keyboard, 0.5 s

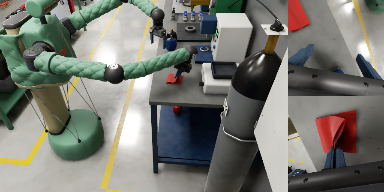R 178 911 1268, -39 92 5, 92 39 -11, 3. L 62 764 1471, 0 100 -1, -68 0 73, 110. Camera 1813, -3 65 76, 100 5 0

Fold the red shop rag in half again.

R> d1 f1 s1 x3 L> r1 s2
